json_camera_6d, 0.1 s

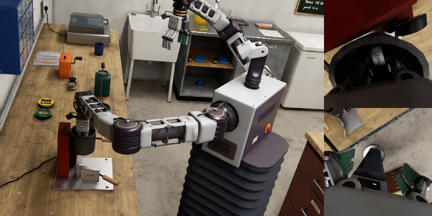R 59 -289 1779, -13 86 49, 60 -32 74, 112. L -366 162 1770, -13 86 49, 0 -49 87, 32. Camera 1231, 14 -86 -49
{"right": {"position": [0.059, -0.289, 1.779], "rotation": [-0.792, -0.388, 0.471, 0.595, -0.322, 0.736], "gripper": 0.112}, "left": {"position": [-0.366, 0.162, 1.770], "rotation": [-0.991, -0.117, -0.066, 0.000, -0.492, 0.870], "gripper": 0.032}}

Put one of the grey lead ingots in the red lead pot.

{"right": {"position": [0.059, -0.289, 1.779], "rotation": [-0.792, -0.389, 0.470, 0.595, -0.321, 0.737], "gripper": 0.112}, "left": {"position": [-0.365, 0.162, 1.770], "rotation": [-0.991, -0.115, -0.065, 0.000, -0.493, 0.870], "gripper": 0.046}}
